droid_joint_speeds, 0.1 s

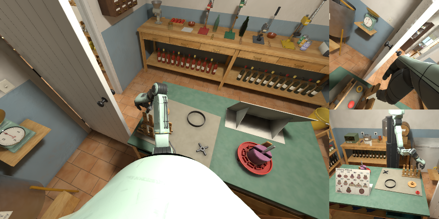R joints -5 24 95 32 -97 -52, 626 162 180, 0 0 -100, 40 92 0, 21, tips 20 28 149, 20 84 150, 8 52 89, -13 48 79. Torso joints 793. Base. Camera 104 2 895, 59 2 -80, 3 -100 0

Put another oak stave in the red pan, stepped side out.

[0.00, -0.04, -0.09, -0.01, 0.11, -0.07, 0.82, 0.000, 0.000, 0.000, 0.000, 0.000, 0.000, 0.000, 0.000, 0.000, 0.000, 0.000, 0.000, 0.000, 0.000, 0.000, 0.00]
